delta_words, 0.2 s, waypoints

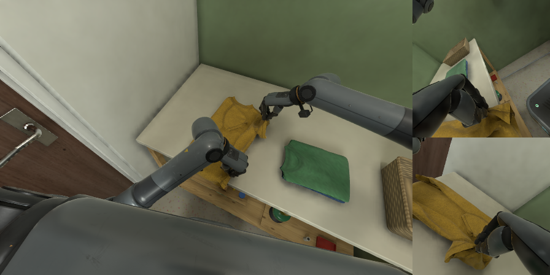R 248 508 426, 0 100 -1, -81 0 59, 0, tips 15 41 124, 24 51 125, 6 53 125, -13 48 121. L 93 558 204, 0 100 0, -96 0 28, 0, tips 15 -36 123, 23 -46 123, 6 -48 124, -13 -48 121. Base. Head 11 57. Camera 1400, 0 84 54, 100 0 0

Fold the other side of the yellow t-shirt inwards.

R left 5 up 1 away 3t506532484i498481491m500491496r499501500 L left 3 away 2t505474489i499515492m500508496r500500500 B500500500
